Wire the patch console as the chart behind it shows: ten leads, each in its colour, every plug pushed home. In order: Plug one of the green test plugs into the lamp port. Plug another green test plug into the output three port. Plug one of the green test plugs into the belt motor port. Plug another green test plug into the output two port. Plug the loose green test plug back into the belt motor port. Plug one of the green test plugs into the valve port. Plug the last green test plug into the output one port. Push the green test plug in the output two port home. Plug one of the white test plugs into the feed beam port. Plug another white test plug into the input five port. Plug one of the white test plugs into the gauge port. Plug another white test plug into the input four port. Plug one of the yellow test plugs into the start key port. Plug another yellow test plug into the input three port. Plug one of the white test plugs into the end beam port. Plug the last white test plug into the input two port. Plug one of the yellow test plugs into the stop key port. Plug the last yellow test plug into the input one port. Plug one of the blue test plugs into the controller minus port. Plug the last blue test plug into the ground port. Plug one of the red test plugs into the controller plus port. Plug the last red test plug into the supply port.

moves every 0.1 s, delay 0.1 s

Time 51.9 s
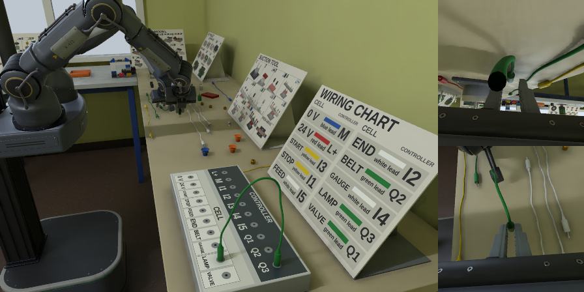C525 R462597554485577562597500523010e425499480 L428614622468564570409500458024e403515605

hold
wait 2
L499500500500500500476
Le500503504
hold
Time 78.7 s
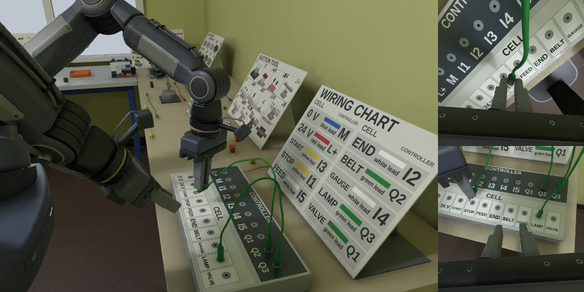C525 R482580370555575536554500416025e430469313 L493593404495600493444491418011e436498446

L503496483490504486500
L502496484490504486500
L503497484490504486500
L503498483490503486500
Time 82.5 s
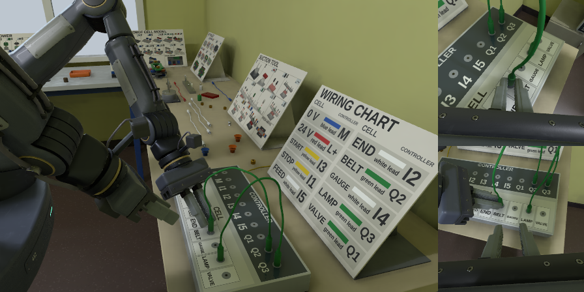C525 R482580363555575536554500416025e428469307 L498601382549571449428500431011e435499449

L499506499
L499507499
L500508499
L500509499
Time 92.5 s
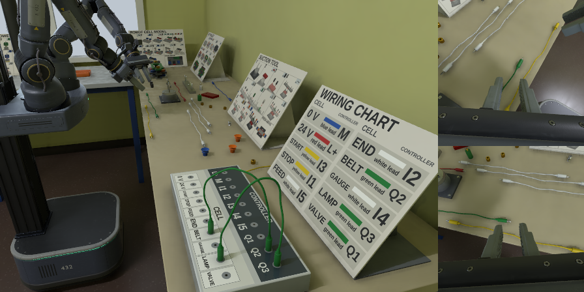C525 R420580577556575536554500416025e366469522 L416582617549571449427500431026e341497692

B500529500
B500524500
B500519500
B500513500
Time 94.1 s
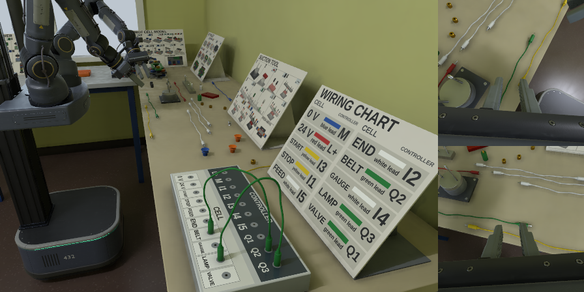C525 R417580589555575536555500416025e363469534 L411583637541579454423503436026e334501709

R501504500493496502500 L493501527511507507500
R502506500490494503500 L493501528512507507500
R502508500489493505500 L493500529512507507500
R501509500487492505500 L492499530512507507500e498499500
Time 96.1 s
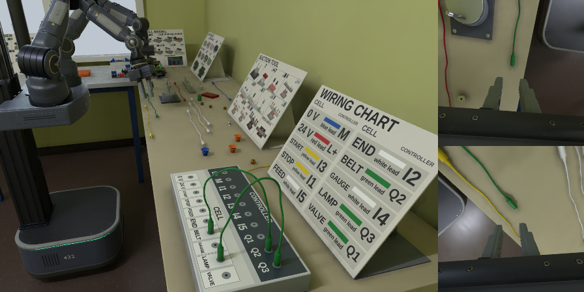C525 R424595589522594475593473477025e348491608 L401584678501600500405500468026e333497706

R504505498487491505500
R504505499487491504500
R505505499486491504500
R505505498486491505500
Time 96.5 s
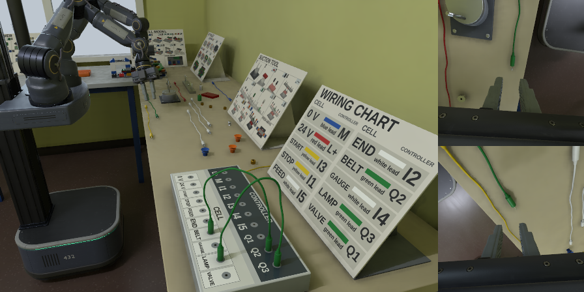C525 R426597589520589460597476494025e348501616 L401584678501600500405500468026e333497706

R504505498486491505500
R504505498487492505500
R504505498486491505500
R505504498486491505500
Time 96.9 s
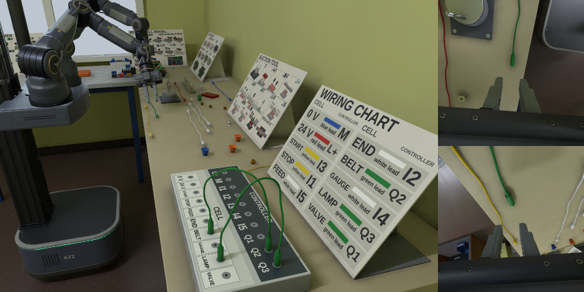C525 R428599589519581445598484510025e349510621 L401584678501600500405500468026e333497706

R504504498486491505500
R504504499487492504500
R504504499488492504500
R504504500490493504500e500520507
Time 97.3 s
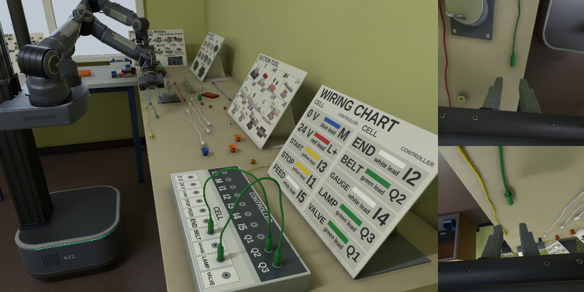C525 R430601589522570433597494525025e349519625 L401584678501600500405500468026e333497706

R503503499493495503500
R502502499495497501500
hold
hold
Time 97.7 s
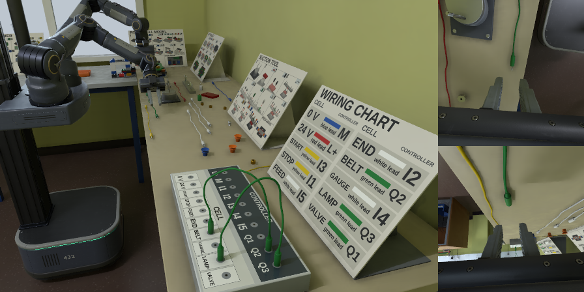C525 R431602589524564427595500532025e349525627 L401584678501600500405500468026e333497707

hold
R499501498500500500503
R498504498
R498510498
R499514499501500500500
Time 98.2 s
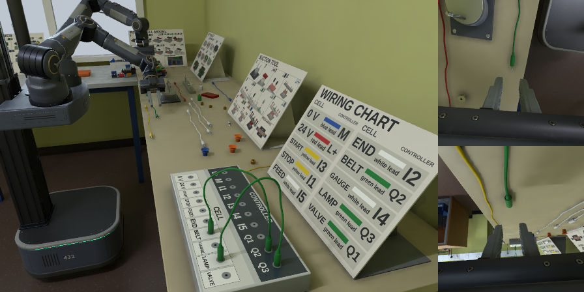C525 R431605588524564427595500532028e349526627 L401584678501600500405500468026e333497707

R499516498501500500495
R499515498
R498514498
R499512499500500500505
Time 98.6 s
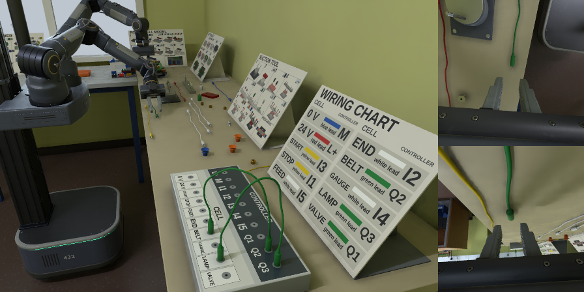C525 R431610588524564427595500532028e351529628 L401584678501600500405500468026e333497707

R500509499
R500506499
R500503499
R500502500
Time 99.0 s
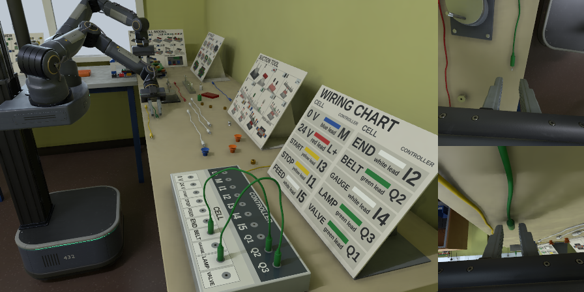C525 R431614588524564427595500532023e352532628 L401584678501600500405500468026e333497707

hold
R499500499
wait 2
R499500499500499500476
hold
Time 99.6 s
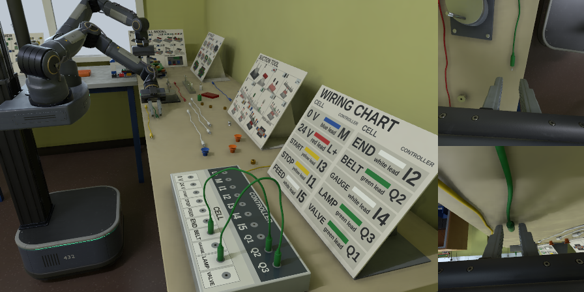C525 R431614588524564427595500532023e352532628 L401584678501600500405500468026e333497707

hold
R500499499
hold
hold
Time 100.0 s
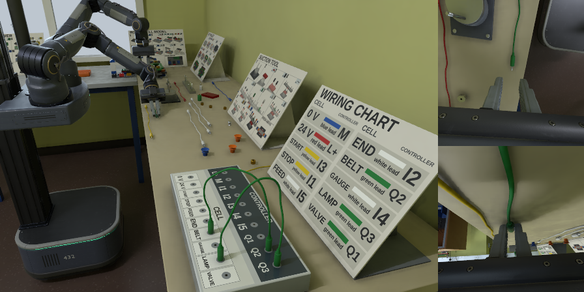C525 R431615588525564427595500532011e352532628 L401584678501600500405500468026e333497707

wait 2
R499497499
R499494499e498499500
R499490500501501500500
R499488500503501500500
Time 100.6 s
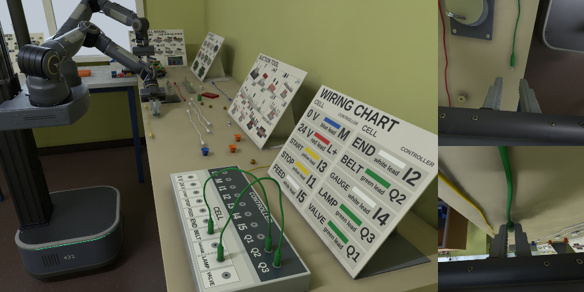C525 R431613588524564428595500532011e351531628 L401584678500600500405500468026e333498706

R499487501506501501500 L500499499
R498488502509501502500
R497492504512501503500
R497497505514501503500
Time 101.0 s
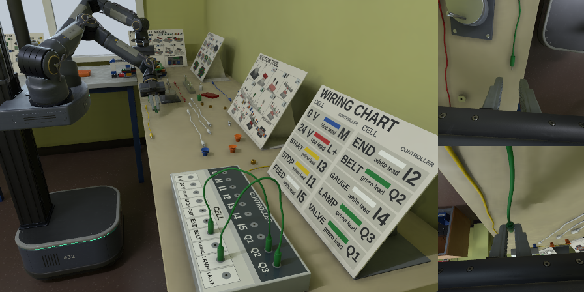C525 R430608590522573435595499531011e352521625 L401584678501600500405500468026e333498706

R497498505516502503500e511471486
R497498506517502504500
R496498507517502504500 L499501499502500501500
R496498507517502504500 L499503500503500502500
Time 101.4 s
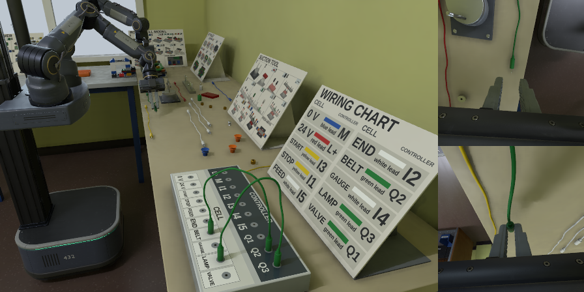C525 R429608592517586451596498528011e356512620 L401584678500600500405500468026e333497707

R497497507518502503500 L500505500506500502500
R497497507518502504500 L499506500509500502500e514503496
R497497506517502504500 L498508498511500503500
R498496506517501504500e517478472 L498510498512500504500
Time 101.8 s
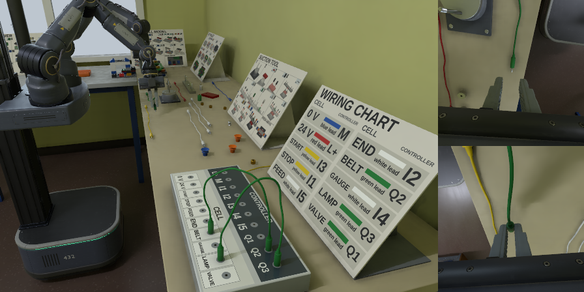C525 R428607596510597476597496524011e365496607 L401587678496599511405500468026e339498705

R498495507517501503500 L499510498513500505500
R497495507517502504500 L499509498514500504500
R496495507517502504500 L498510499514500504500
R496495507517502504500 L498510500513500504500
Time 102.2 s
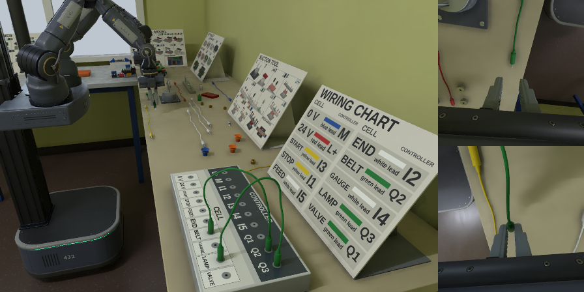C525 R427605598505600496598496521011e370490597 L401591678491596527405500468026e347499701

R496495507517502503500 L498510500513499505500
R497495506517502504500 L499509499513499504500
R497495506517502504500 L499509499513500504500
R498494507517502504500 L498509499513500504500
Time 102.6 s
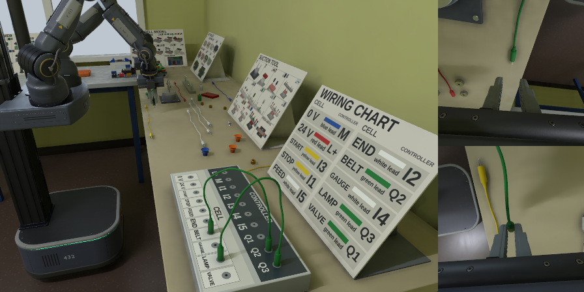C525 R426603602499597523598497517011e380483578 L400596678484587546405500467026e359503694

R497494507517502503500 L498509499513500504500
R497493507518502503500e518501466 L499509499513500504500
R497493507518502504500 L499507499512500504500
R498493507517501504500 L498506498510500504500e519515487
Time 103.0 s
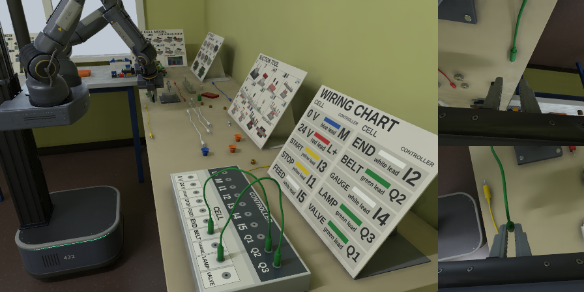C525 R425601605496590544599498514011e385483567 L400600678479578559405500467026e367507689

R498493506515501503500 L498504498508500502500
R498493506513501503500 L499503499505500501500
R498494504510501502500 L499501500
R499496502506501501500
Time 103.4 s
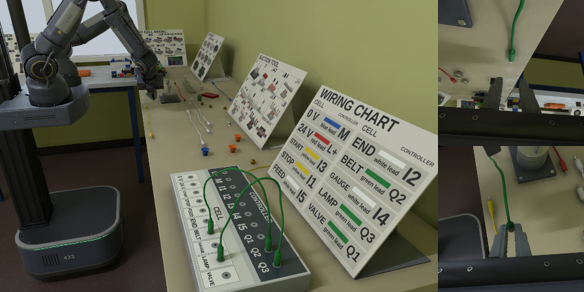C525 R425598607492578562599500512011e392485554 L400601677477571567406500467026e373511684

R498498501503501500500
hold
hold
hold
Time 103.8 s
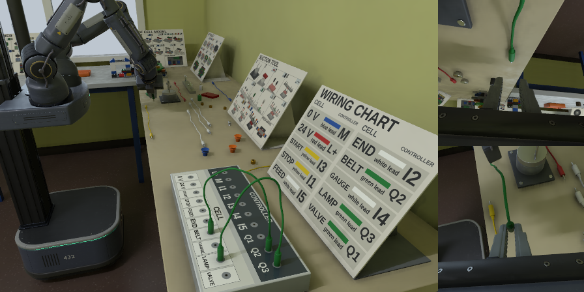C525 R424598608493577564599500511011e392486553 L400601677477571567405500467026e373511684

hold
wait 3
L498502500500499500503
L498505501
R499500501 L499510501
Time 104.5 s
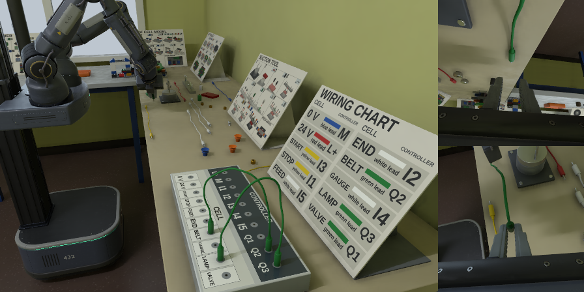C525 R424598608493577564599500512011e392485553 L399602677476571566406500467026e373512684

L500513501500499500496
R499499500 L499516502500498500500
L498517503500498500500
L498516502500498500505
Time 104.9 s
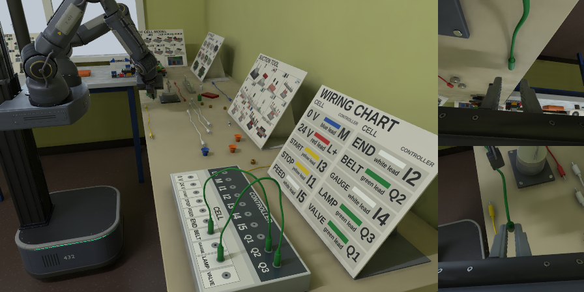C525 R424598608493577564599500512011e392486553 L400607678475571566406500465029e375515684

L498513501
L499510501
L499507500
L499504499
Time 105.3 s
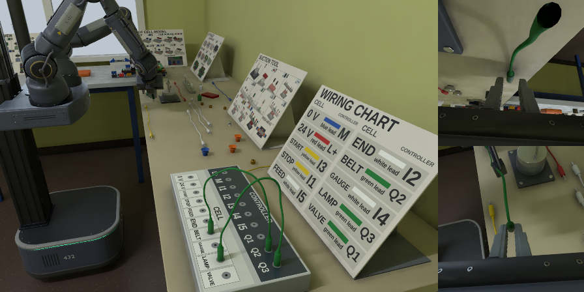C525 R424598608493577564599500512011e392485553 L399613679474571566407500463024e377519684

L499502500
L499501500
Le500504502
hold
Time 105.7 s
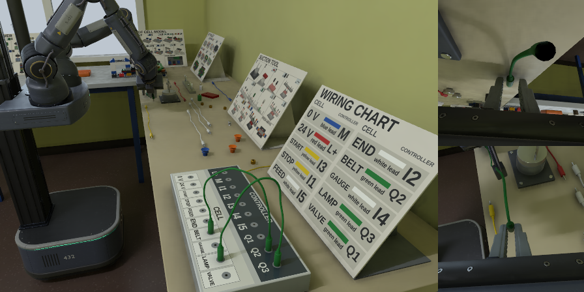C525 R424598608493577564599500512011e392486553 L399615679474571566407500464024e377520684

hold
L500499500500500500476
hold
hold
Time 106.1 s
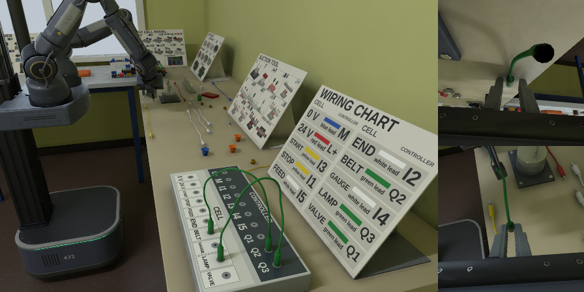C525 R424598608493577564599500512011e392486553 L399615679474571566407500463024e377521684

hold
hold
hold
hold
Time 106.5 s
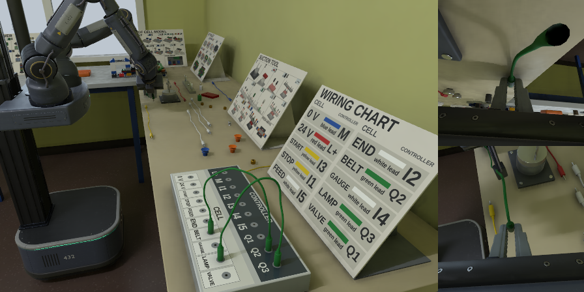C525 R424598608493577564599500512011e392486553 L399615679474571566407500463011e377521685

hold
L499497499
L499494499
R500497499500501500500 L500490499
R501494497500503500500 L501487498
R502488495500507500500 L504483496499500499500
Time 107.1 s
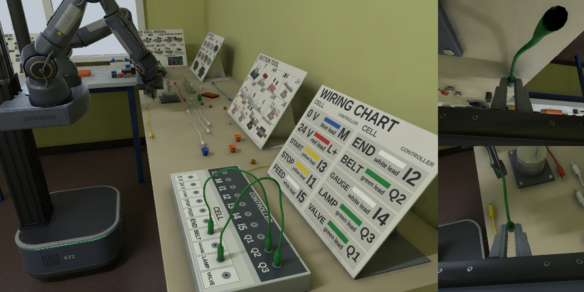C525 R425598608493577564599500511011e391485553 L400612679474571566407500464011e376518684

R502484493500510500500 L507480493497500498500
R503479492500513500500 L512477490494500498500
R504477492500514500500 L516476487492500497500
R504475491500515500500 L520475485489500496500e492490505
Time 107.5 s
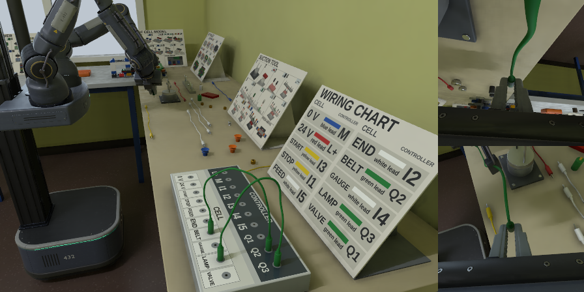C525 R426591605503577564600500495011e384479548 L404604675476575561407500464011e373512684

R504477491500515500500 L523477484487501496500
R504477491500516500500 L526477485486501495500
R503478491500515500500 L528477485486500495500
R504476490500515500500 L528477483485500495500
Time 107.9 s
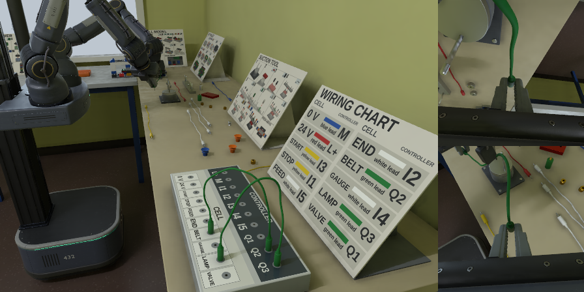C525 R428582602515577562597500476011e377474545 L412595670481585549407499464011e370509686

R505476489500515500500 L528478481485501494500
R505476489500516500500 L527477481485501494500
R504476489500516500500 L527476481485500494500e500504503
R504476489500515500500 L528476480485500494500
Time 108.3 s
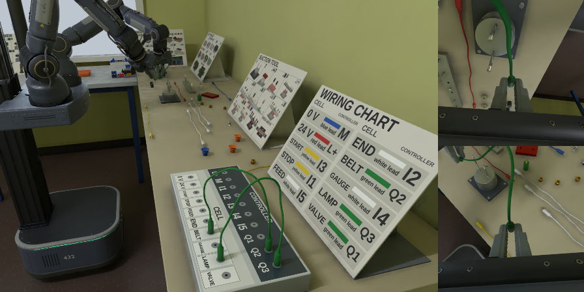C525 R430571597530577557588501452011e363468540 L426585661489596527406499465011e369508687

R504476489500515500500 L527477481485501495500
R504476490500515500500 L528476481485501495500
R504475490500516500500 L528476481485500494500
R504476490500516500500 L525478481485500494500
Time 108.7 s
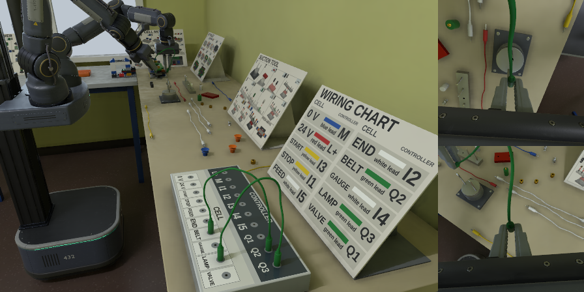C525 R432562592542577549576500435011e352465538 L438575654496600506406498466011e371510686

R504477490500516500500e475495512 L521478480484501494500
R504479491500514500500 L516480478484501494500
R503480492500512500500 L512481476484500494500
R502486494500509500500 L508483474484500494500
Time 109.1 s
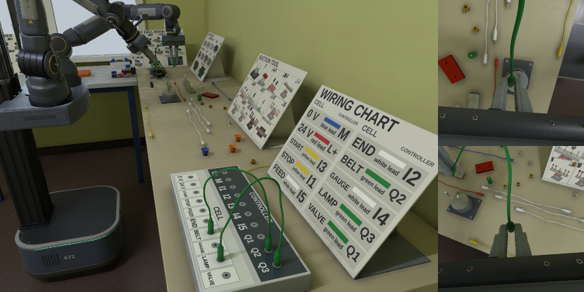C525 R434553588551577539560501420011e343464542 L446566645504599484406498467011e372512686

R500490496500506499500 L506483473484500494500
R499495497 L506484474484501494500e500510508
L507483474484501494500
L507483473484500494500
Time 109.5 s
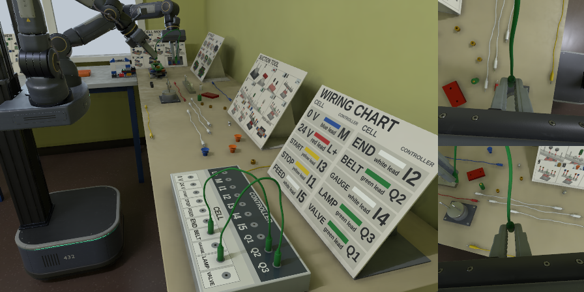C525 R435549587554576535554500416011e340463545 L449560636511593464405499468011e372514688

R499499500 L507483473484500495500
L506483475485501495500
L505483478486501495500
L503486482488500496500
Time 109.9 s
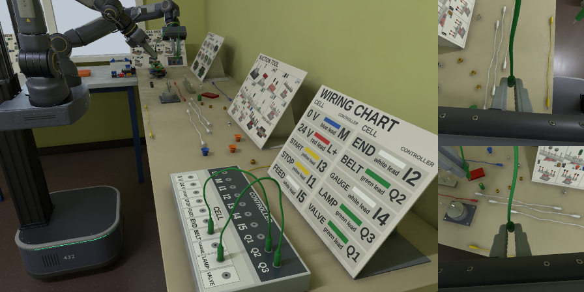C525 R435549587554576535555500416011e340463545 L453553624518580443405499469011e372519690

L502490486491500497500
L502493490493500497500
L501495493496500498500
hold
